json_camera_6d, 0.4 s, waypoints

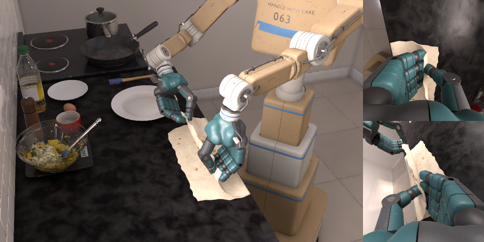R 8 -13 1610, 36 88 -31, -77 47 44, 0, tips 0 -19 177, 43 0 182, 14 0 182, -14 0 182, -43 0 182. L 110 140 1367, -17 86 49, -94 1 -34, 0, tips 0 13 180, 43 -5 183, 14 -5 183, -14 -5 183, -43 -5 183. Camera 981, 0 -82 -57
{"right": {"position": [0.008, -0.013, 1.610], "rotation": [-0.532, -0.077, -0.843, -0.766, 0.469, 0.440], "gripper": 0.000, "thumb": [0.000, -0.019, 0.177], "index": [0.043, 0.000, 0.182], "middle": [0.014, 0.000, 0.182], "ring": [-0.014, 0.000, 0.182], "little": [-0.043, 0.000, 0.182]}, "left": {"position": [0.110, 0.140, 1.367], "rotation": [0.291, 0.518, -0.805, -0.942, 0.007, -0.336], "gripper": 0.000, "thumb": [0.000, 0.013, 0.180], "index": [0.043, -0.005, 0.183], "middle": [0.014, -0.005, 0.183], "ring": [-0.014, -0.005, 0.183], "little": [-0.043, -0.005, 0.183]}}

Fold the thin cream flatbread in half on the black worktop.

{"right": {"position": [-0.010, 0.010, 1.621], "rotation": [-0.676, 0.111, -0.728, -0.645, 0.387, 0.658], "gripper": 0.000, "thumb": [0.000, -0.004, 0.172], "index": [0.043, -0.006, 0.179], "middle": [0.014, -0.006, 0.179], "ring": [-0.014, -0.006, 0.179], "little": [-0.043, -0.006, 0.179]}, "left": {"position": [0.089, 0.168, 1.377], "rotation": [0.293, 0.508, -0.810, -0.922, -0.075, -0.380], "gripper": 0.000, "thumb": [0.000, -0.011, 0.168], "index": [0.043, 0.004, 0.179], "middle": [0.014, 0.004, 0.179], "ring": [-0.014, 0.004, 0.179], "little": [-0.043, 0.004, 0.179]}}
